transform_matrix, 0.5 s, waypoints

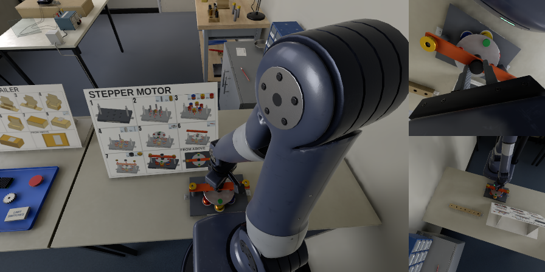R 277 77 116, 0 0 -100, -71 70 0, 29. Base. Head -3 53. Camera 14 149 757, 60 -4 -80, -6 -100 0
matrix: -0.701 -0.713 -0.004 0.277 -0.713 0.701 -0.004 0.077 0.005 0.000 -1.000 0.116; gripper: 0.029
base: 0.000 0.000 0.000
head: -0.061 0.924

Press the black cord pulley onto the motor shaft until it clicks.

matrix: -0.701 -0.713 -0.004 0.276 -0.713 0.701 -0.004 0.078 0.006 0.000 -1.000 0.116; gripper: 0.043
head: -0.059 0.924
